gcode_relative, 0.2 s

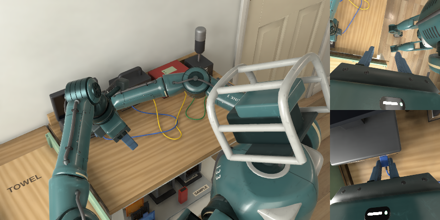R 653 -25 34, 39 -13 -91, -32 -95 0, 20. L 367 124 303, -13 -40 -91, -95 31 0, 59. Base. Camera -124 591 988, 46 -59 -66, -80 -60 -1

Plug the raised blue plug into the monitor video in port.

T1 G91 G1 X0.4 Y0.2 Z-0.1 A0.0 B0.0 C0.0 S0.3
